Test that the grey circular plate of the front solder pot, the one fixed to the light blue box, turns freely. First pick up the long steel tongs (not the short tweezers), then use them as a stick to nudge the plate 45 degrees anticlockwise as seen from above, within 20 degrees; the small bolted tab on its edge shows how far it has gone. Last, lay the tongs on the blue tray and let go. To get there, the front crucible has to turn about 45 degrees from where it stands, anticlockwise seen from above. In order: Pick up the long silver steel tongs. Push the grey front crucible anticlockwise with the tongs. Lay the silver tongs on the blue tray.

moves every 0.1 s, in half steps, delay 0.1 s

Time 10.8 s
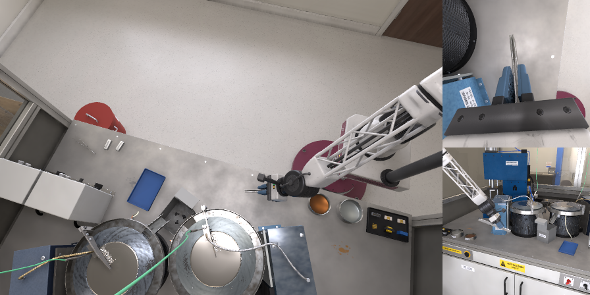C569 R535751298444583505510500600009e655594348

R490446475496522474500
R485438471494524472500
R483434469491526471500
R483434469491528471500
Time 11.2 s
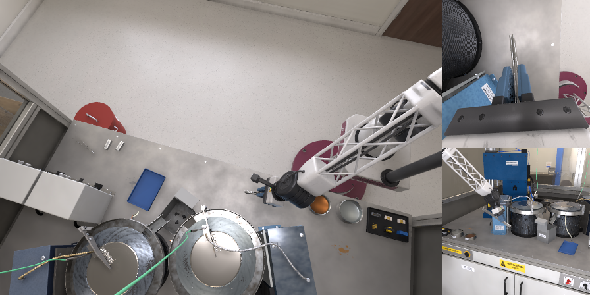C569 R533740293460591511525500597009e652588346

R481436470490528473500
R481438472488530473500
R482442474488530475500
R482444476488530477500
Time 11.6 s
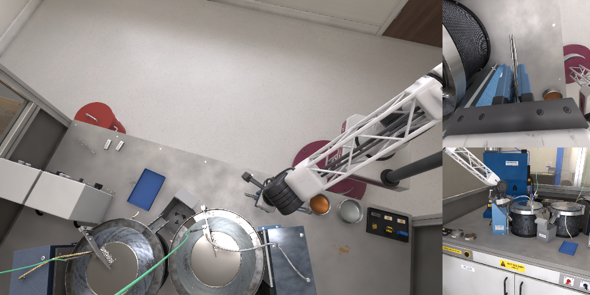C569 R529727287481598510545500589009e650587345

R482448478486532479500
R482454480486534481500
R482456480486534483500
R482462480485534485500
